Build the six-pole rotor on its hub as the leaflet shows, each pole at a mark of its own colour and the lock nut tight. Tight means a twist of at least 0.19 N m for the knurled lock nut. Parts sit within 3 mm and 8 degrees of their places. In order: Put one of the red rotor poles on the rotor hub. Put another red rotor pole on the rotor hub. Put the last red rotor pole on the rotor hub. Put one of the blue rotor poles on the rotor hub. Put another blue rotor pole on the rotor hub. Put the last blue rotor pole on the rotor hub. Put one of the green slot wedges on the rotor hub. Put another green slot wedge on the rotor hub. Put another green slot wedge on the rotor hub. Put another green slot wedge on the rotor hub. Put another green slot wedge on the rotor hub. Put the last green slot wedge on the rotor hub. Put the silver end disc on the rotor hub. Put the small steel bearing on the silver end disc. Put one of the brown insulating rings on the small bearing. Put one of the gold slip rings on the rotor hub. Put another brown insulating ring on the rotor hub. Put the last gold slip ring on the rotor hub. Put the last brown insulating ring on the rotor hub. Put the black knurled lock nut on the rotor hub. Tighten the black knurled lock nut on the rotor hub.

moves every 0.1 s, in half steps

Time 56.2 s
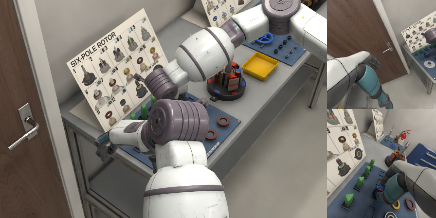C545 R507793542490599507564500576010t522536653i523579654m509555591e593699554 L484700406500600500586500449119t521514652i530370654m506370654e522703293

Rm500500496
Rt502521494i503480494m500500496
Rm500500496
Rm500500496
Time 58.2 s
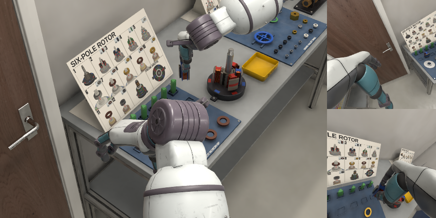C545 R519748551496600502483498598009t522538653i523579654m509555579e630672568 L484700406500600500586500449119t521514652i530370654m506370654e522703293

R557476548496424497500e651526545
R566484555496424497500e658540540
R575490563494424499500e665552533
R580490568494424501500e662562523
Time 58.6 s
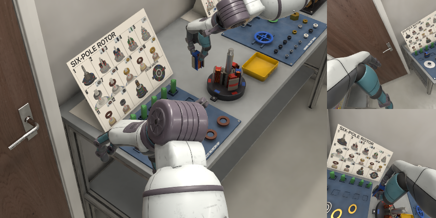C545 R531744561499600499435500576009t522538653i523579654m509555579e660678577 L484700406500600500586500449119t521514652i530370654m506370654e522703293

R576492565492426501500e648560512
R565492561492430501500e611556504
R553490557492434501500e583546499
R547492558491436503500e561538498
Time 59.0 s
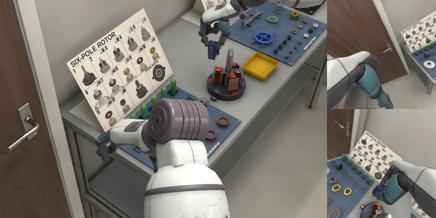C545 R545742573501600495407503536009t522538653i523579654m509555579e684689578 L484700406500600500586500449119t521514652i530370654m506370654e522703293

R547494562491436503500e545530497
R549492575491440503500
R549492585492442501500
R540504588492444501500
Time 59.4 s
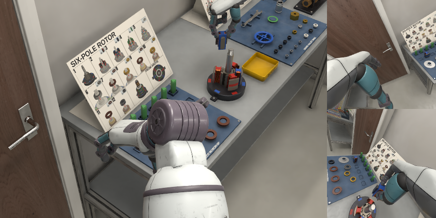C545 R555741587503600492400502495009t522538653i523579654m509555579e690695578 L484700406500600500586500449119t521514652i530370654m506370654e522703293

R527524581492444501500
R515554559494458501500e464516508
R505576529496478501500e477516506
R505592507e495520503
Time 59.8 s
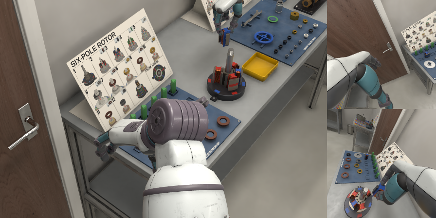C545 R559750599504599489406500466009t521538653i523579654m509555579e685698579 L484700406500600500586500449119t521514652i530370654m506370654e522703293

R505592495e500522502
R505584493
R501570494
R500548498
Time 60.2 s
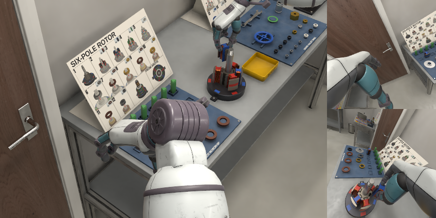C545 R559768598504599489406500466009t521538653i523579654m509555579e685703580 L484700406500600500586500449119t521514652i530370654m506370654e522703294

hold
R500500498
R500496498
hold
